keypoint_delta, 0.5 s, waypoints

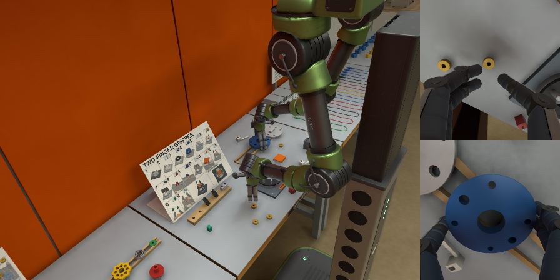R 176 1056 1517, 0 100 0, 18 0 -98, 114, tips 0 -66 146, 12 66 147, -12 66 147. L 91 1007 1041, 0 100 0, 17 0 99, 22, tips 0 20 145, 12 -19 146, -12 -19 147. Base. Camera 1883, -6 56 83, 99 10 0

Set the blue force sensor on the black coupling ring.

R501440379503500487498501516t500513502i500488502m500489502 L500500500501500504500500495t500500500i500500500m500500500 B500500500
